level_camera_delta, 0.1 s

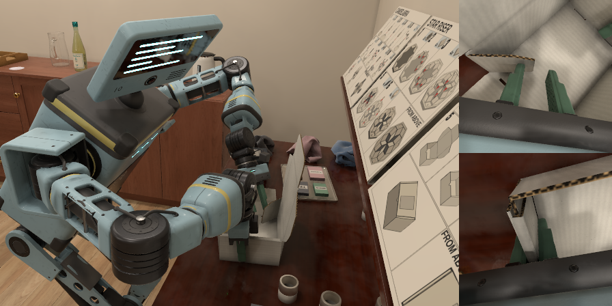R 56 644 743, 10 99 -1, 11 0 99, 9. L 110 608 911, 29 78 -55, -89 0 -46, 31. Base. Camera 669, 2 43 90, 100 -4 0

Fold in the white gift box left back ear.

R500501500500500500491 L506501489501493501500 B500500500
